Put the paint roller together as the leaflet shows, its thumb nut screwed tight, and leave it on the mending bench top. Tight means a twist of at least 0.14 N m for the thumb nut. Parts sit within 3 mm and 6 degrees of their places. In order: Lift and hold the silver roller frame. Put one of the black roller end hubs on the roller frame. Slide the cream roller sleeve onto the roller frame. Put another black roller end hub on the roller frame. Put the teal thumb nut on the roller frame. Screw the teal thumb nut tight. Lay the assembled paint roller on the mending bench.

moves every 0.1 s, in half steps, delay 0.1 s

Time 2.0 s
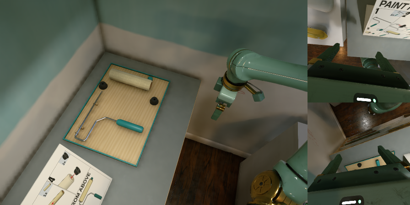C558 R568660348501600501454501411110e633601315 L427651190500600500546500589110e472622140

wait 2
L501498503500504500500
L501498507499512502500
L501500512498520504500
R503498499 L502500514496528505500
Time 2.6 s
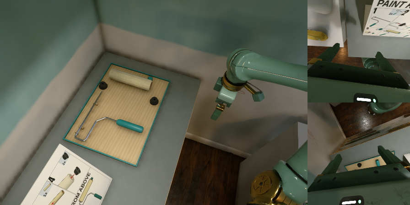C558 R568660348501600501454501411110e633601315 L427650191499600499551501586110e472621141

L502498519496536505500
L501496525496544505500
L503498530493550506500
L504498533490558506500e495496524
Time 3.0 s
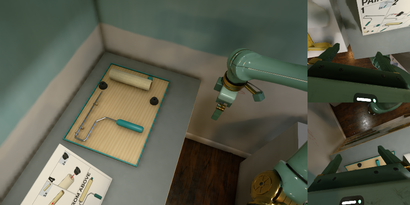C558 R569660348501600501454501411110e633601315 L427650196495600497573506568110e472620144

L504498537490564506500
L506500543488570506500
L507500545486578507500
L510500549484584506500e497494534
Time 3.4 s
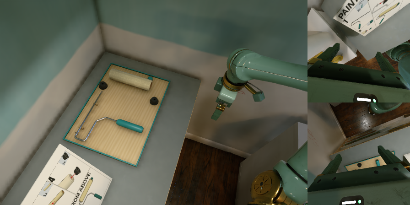C558 R569660348501600501454501411110e633601315 L427650205488599492596513524110e471618150

L512500554482588505500
L513502557478594505500
L515502561476598504500e502492543
L519502562474602503500
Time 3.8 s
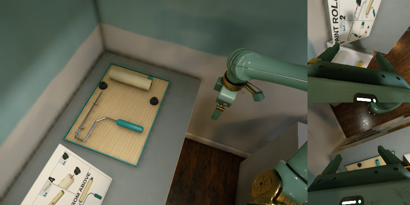C558 R569660348501600501454501411110e633601315 L430651217478597488589515456110e471616158

L520504565471604504500e502496543
L524504565468606502500
L530508567465608503500e506494547
L531510570463610502500
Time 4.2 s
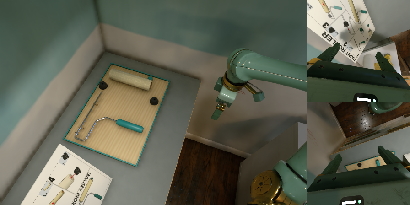C558 R569660348501600501454501411110e633601315 L434652231468594488531499405110e471614168

L534512569459610503500e508498548
L536510568457610502500
L541512568456610504500e509500546
L543516567456608504500
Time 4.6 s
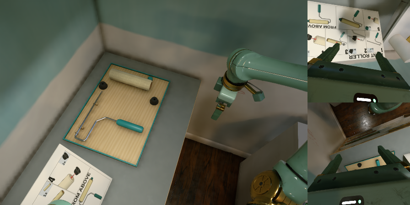C558 R569660348501600501454501411110e633601315 L442655246457590490454469417110e473613178

L545518564454606504500e512502544
L547518560453602506500
L549518559453600506500e515502543
L550516557453596506500
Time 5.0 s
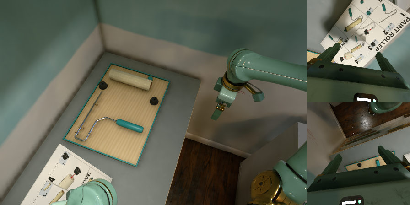C558 R568660348501600501454501411110e633601315 L452659260449586496415449487110e476613188

L550520553453592506500e516506541
L552520549455590507500
L549520546456584508500e515506534
L549518541458578509500
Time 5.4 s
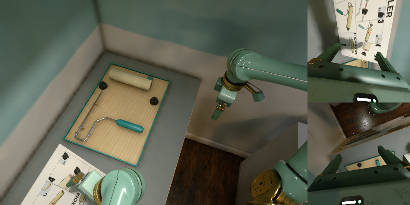C558 R568660348501600501454501411110e633601315 L462663271444583503434454559110e480613197

L549520537461574508500e515506529
L546520533464568510500
L542518529467562509500e513508524
L539514525470554508500
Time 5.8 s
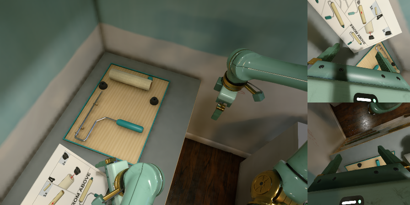C558 R569660348501600501454501411110e633601315 L472667279442581510478473594110e484614204

L534514521472548507500
L531512519477542507500e510504516
L526510515481536507500
L522508510486528507500
